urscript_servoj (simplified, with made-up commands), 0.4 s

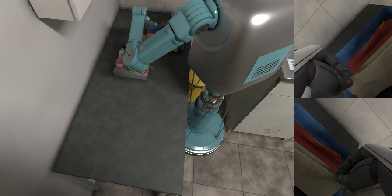R joints 67 -16 -98 81 38 -113 131, 366 93 121, -2 -2 -100, 80 -59 0, 0, tips 15 48 122, 20 59 125, 5 60 123. L joints 21 44 -23 109 49 -65 -4, 469 252 121, 3 2 -100, -83 56 -1, 0, tips 19 -41 123, 22 -56 125, 5 -52 123. Torso joints 379. Base. Camera -426 642 885, 49 -22 -84, -41 -91 0
right: servoj([1.1728, -0.2771, -1.7042, 1.4154, 0.6674, -1.9767, 2.2838])
right: rq_move(255)
right: set_thumb([0.015, 0.048, 0.122])
right: set_index([0.020, 0.059, 0.125])
right: set_middle([0.005, 0.060, 0.123])
left: servoj([0.3682, 0.7700, -0.4076, 1.9041, 0.8550, -1.1374, -0.0674])
left: rq_move(255)
left: set_thumb([0.019, -0.041, 0.123])
left: set_index([0.022, -0.056, 0.125])
left: set_middle([0.005, -0.052, 0.123])
set_torso([0.379])
set_base([0.000, 0.000, 0.0000])

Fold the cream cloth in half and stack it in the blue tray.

right: servoj([1.1877, -0.1976, -1.7052, 1.4138, 0.6496, -1.9055, 2.2248])
right: set_thumb([0.018, 0.060, 0.116])
right: set_index([0.021, 0.047, 0.121])
right: set_middle([0.005, 0.059, 0.123])
left: servoj([0.4614, 0.6665, -0.4729, 1.7845, 0.7951, -1.1389, -0.0778])
left: set_thumb([0.018, -0.056, 0.116])
left: set_index([0.020, -0.043, 0.120])
left: set_middle([0.004, -0.050, 0.122])
set_base([0.000, 0.000, 0.0003])
